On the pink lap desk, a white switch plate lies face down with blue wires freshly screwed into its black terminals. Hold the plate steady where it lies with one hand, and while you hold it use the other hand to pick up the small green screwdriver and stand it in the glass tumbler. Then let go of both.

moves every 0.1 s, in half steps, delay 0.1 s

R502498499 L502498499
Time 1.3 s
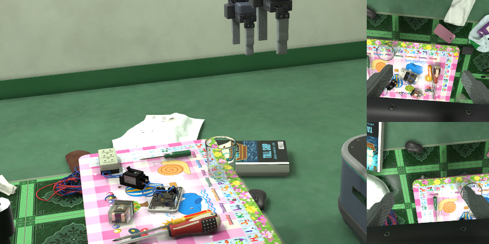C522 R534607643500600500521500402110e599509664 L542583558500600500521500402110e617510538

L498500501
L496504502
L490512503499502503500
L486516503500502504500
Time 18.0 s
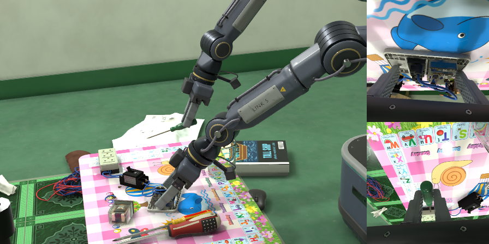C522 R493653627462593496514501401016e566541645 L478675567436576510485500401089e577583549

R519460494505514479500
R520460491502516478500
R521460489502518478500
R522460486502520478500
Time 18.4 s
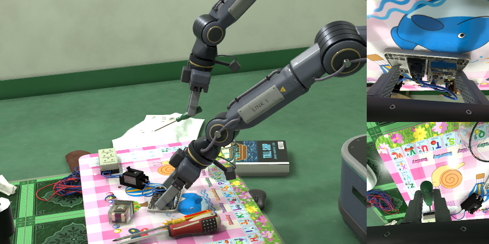C522 R498644626478597501503502400016e568537642 L478675567436576510485500401089e577583549

R524462485501520477500
R527462483498520476500
R529462482498522476500
R526464481498524479500
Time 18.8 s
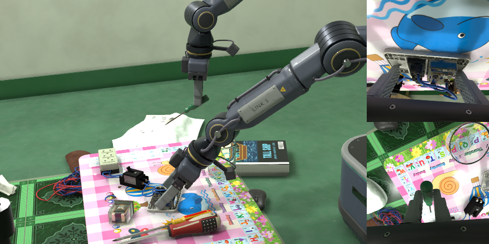C522 R504635622497600504486503401016e570536639 L478675567436576510485500401089e577583549

R525464480495524478500
R524466478495524478500
R523472479493524479500
R521476480491524480500
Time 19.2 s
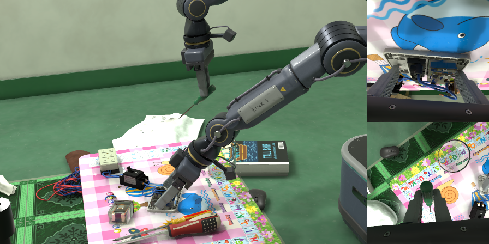C522 R508628618512599500471503404016e569536639 L478675567436576510485500401089e577583549

R521476480490526481500
R522478477489526483500
R523482476487524484500
R523484476487524484500
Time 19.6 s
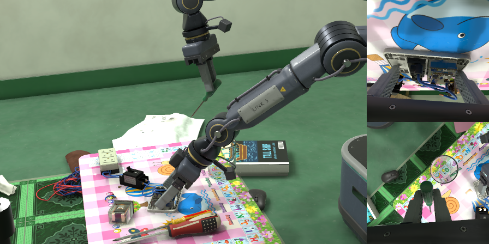C522 R513624613524596489453501412016e568538640 L478675567436576510485500401089e577583549

R521486475486524487500
R520490473484524488500
R518492474485522490500
R518492474485522490500
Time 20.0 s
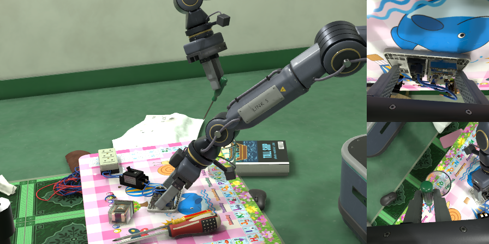C522 R517622607530591473438498422016e568537643 L478675567436576510485500401089e577583549

R516494475485520492500
R514498476484520495500
R514500479486518496500
R512500480486518496500
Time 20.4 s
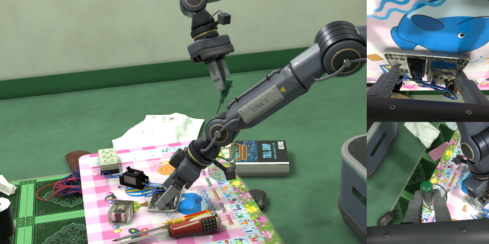C522 R520621602530586459427493432016e569535647 L478675567436576510485500401089e577583549

R511502483487516498500
R509502484488516499500
R508502485491514500500
R504504486494512501500
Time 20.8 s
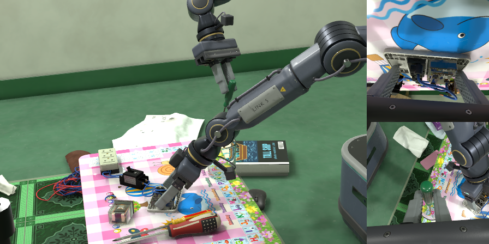C522 R522622598525581448419489443016e571533650 L478675567436576510485500401089e577583549

R502506487495512503500
R503506489495510503500e502498512
R504504491497508504500e501498511
R503504494499506503500
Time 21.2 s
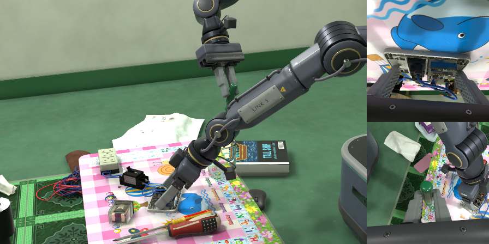C522 R523623596520580443415485450016e572532652 L478675567436576510485500401089e577583549

R503504494499504503500
hold
R502500499500502500500
hold
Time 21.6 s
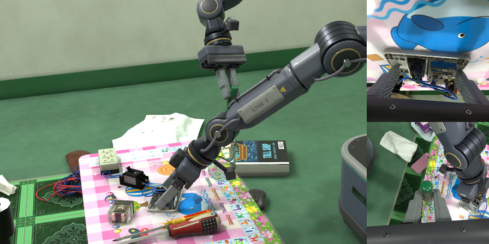C522 R523624595517580442414484452016e572531653 L478675567436576510485500401089e577583549

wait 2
R499500498
R499504498
R500510500
R501516502
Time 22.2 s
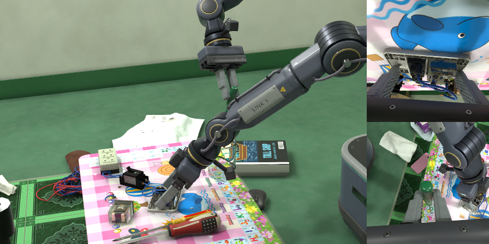C522 R523625595517580442413484453016e572532653 L478675567436576510485500401089e577583549

R501522502
R500526500
R500528500
R500530500
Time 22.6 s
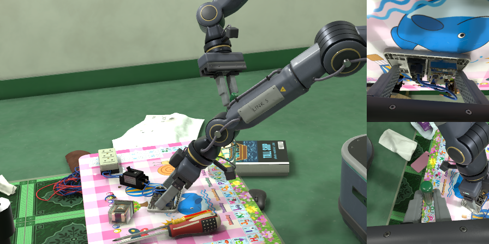C522 R523630595517580442413484453016e569535653 L478675567436576510485500401089e577583549

R497532499
R496532500
R497532499
R496532497
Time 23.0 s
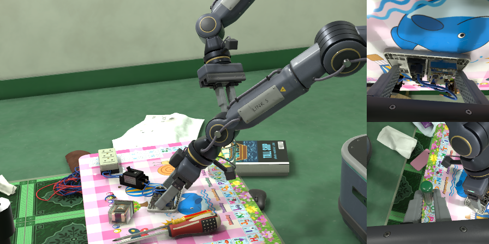C522 R522637595517580442413484453016e566540652 L478675567436576510485500401089e577583549

R499528498
R501526502
R502522504
R502520504
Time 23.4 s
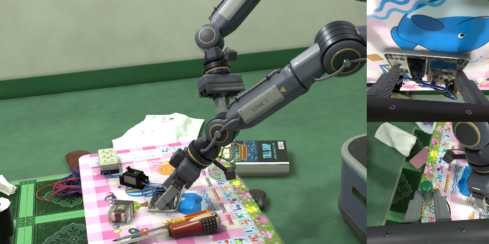C522 R522644595517580442413484453016e564544652 L478675567436576510485500401089e577583549

R501514502
R501506502
R501502502
hold
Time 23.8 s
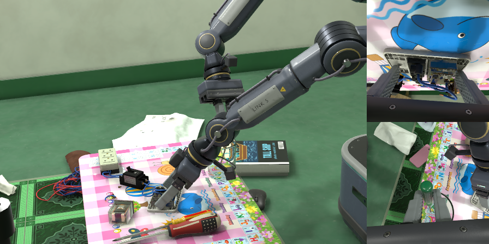C522 R522647595517580442413484453016e564545652 L478675567436576510485500401089e577583549

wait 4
R500500500
hold
R500502500
R500502500
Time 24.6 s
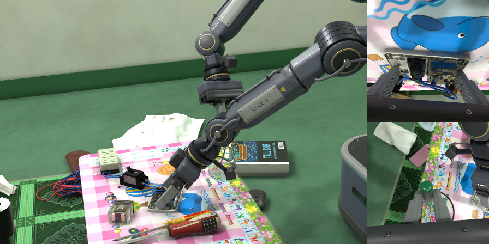C522 R522647595517580442413484453016e563546652 L478675567436576510485500401089e577583549

R500502500
R503502501
R503502501
hold
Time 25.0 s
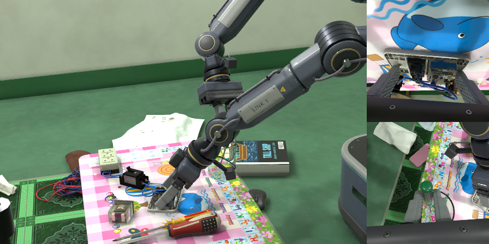C522 R522648596517580442413484453016e563546652 L478675567436576510485500401089e577583549

R500502500
hold
R502502499
R502502499
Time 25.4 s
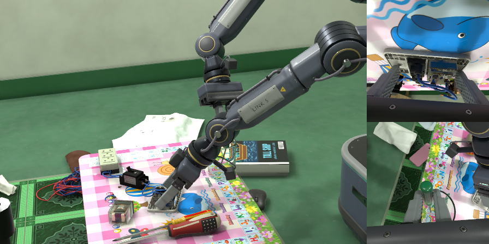C522 R522648596517580442413484453016e563547652 L478675567436576510485500401089e577583549

hold
R500498500
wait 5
R502498499500500500515
R502498499500500500508
hold
hold
hold
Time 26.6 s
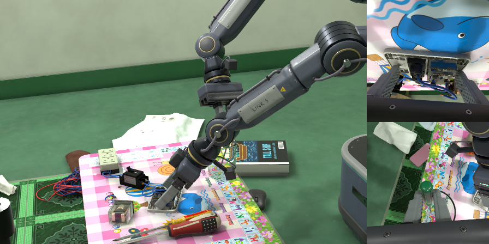C522 R522649596517580442413484453016e563547652 L478675567436576510485500401089e577583549

hold
hold
hold
R500500500500500500510
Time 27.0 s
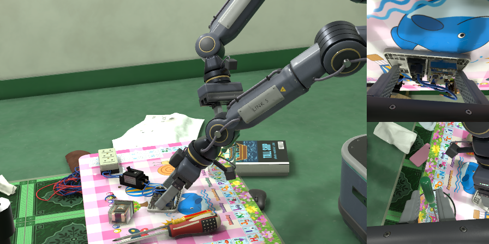C522 R522649596517580442413484453024e563547652 L478675567436576510485500401089e577583549

hold
hold
hold
R502498499500500500512
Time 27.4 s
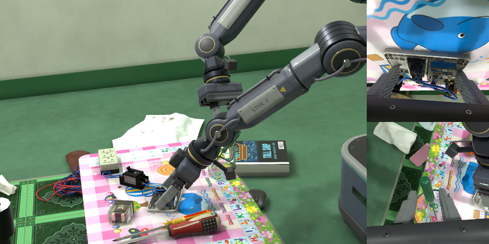C522 R522649596517580442413484453034e563547652 L478675567436576510485500401089e577583549

hold
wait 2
R501498502
R499494503
R500490504500500500503
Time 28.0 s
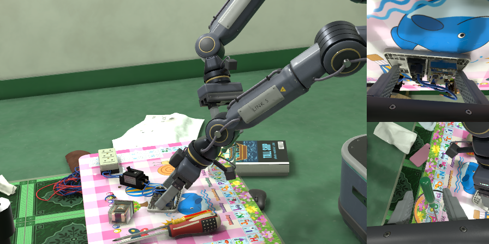C522 R522649596517579442413484453046e563547653 L478675567436576510485500401089e577583549

R499484510
R497478515500500500506
R496472518
R496470522501500502511
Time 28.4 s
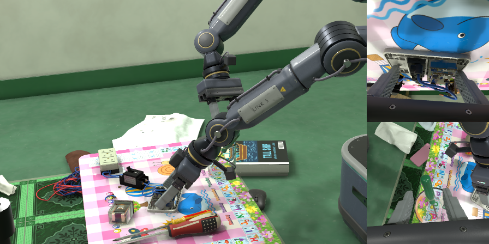C522 R521646598517579442413484453046e564545654 L478675567436576510485500401089e577583549

R496466527
R494464531500500500504
R496466534
R495466537500500500505
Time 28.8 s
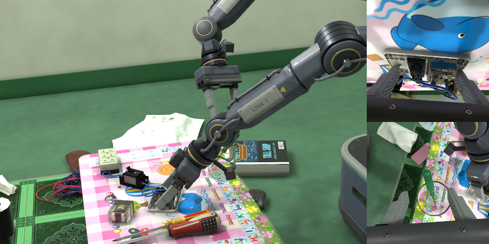C522 R520638604517580442413484453061e567539658 L478675567436576510485500401089e577583549

R495464537
R496464539500500500504
R496466539
R495470537
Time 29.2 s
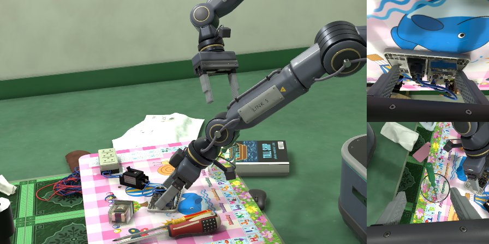C522 R519631612517580442413484453070e570536661 L478675567436576510485500401089e577583549

R494472531
R495474528
R495478525
R498482522
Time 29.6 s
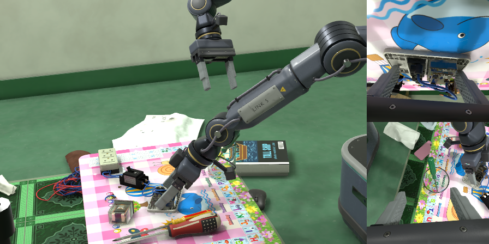C522 R518625619517580442413484453070e572534664 L478675567436576510485500401089e577583549

R500488513
R501492506
hold
hold
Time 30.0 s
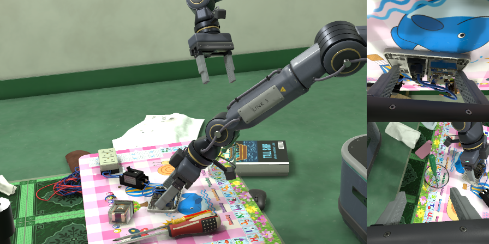C522 R517623622517580442413484453070e573533665 L478675567436576510485500401089e577583549

L503498501
L505498502
L504492500
L502482499
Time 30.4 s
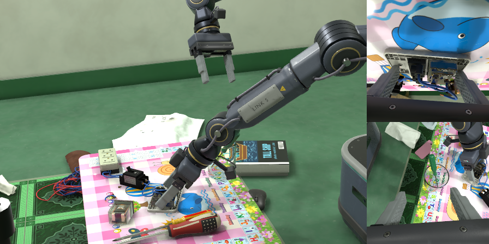C522 R517623622517580442413484453070e573533665 L478675567436576510485500401089e577582549

L502472499
L504466500
L509464500
L510458497
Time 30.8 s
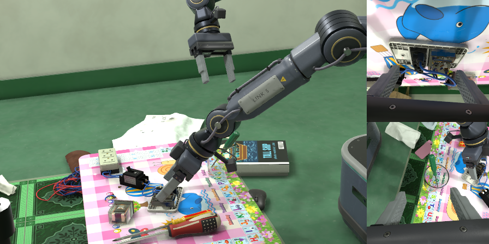C522 R517623622517580442413484453070e573533665 L479668567436576510485500401089e577575548

L513454495
L515452494
L519450492
L522450490
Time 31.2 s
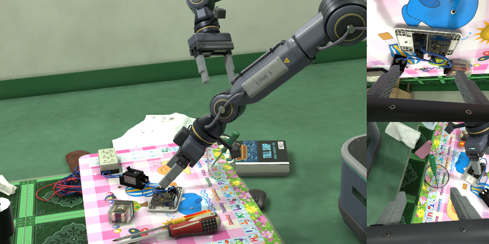C522 R517623622517580442413484453070e573533665 L482658566436576510485500401089e579563548

L527450490
L528448489
L531450486
L533452485
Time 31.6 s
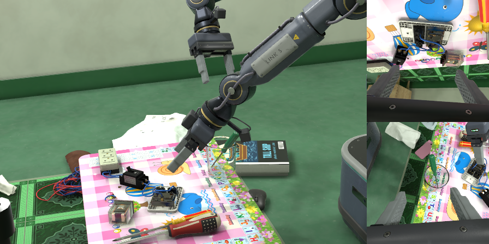C522 R517623622517580442413484453070e573533665 L487649564436576510485500401089e582553547

L533452482
L532456480
L531462481
L527470483
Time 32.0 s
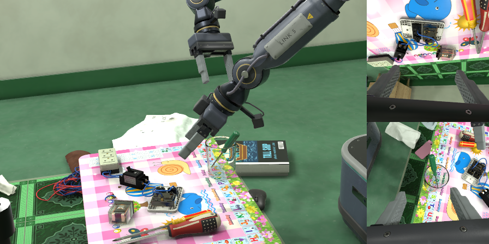C522 R517623622517580442413484453070e573533665 L494639560436576510485500401089e587541544

L522474486
L517478486
L513486491
L511492494
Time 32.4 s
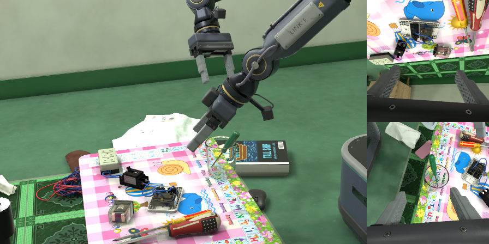C522 R517623622517580442413484453070e573533665 L499634557436576510485500401089e591535541

hold
L502496499
hold
hold
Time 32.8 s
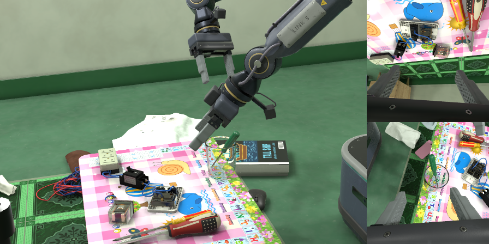C522 R517623622517580442413484453070e573533665 L500633557436577510485500401089e592533540

hold
hold
hold
hold
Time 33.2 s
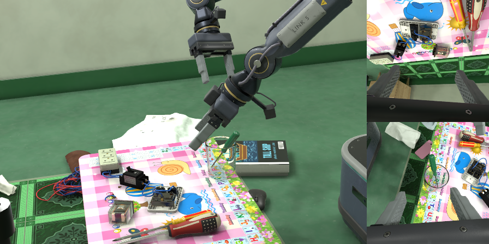C522 R517623622517580442413484453070e573533665 L500633557436577510485500401089e592533540

hold
hold
hold
hold
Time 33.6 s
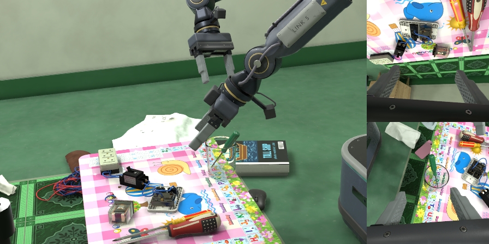C522 R517623622517580442413484453070e573533665 L500633557436577510485500401089e592533540

done
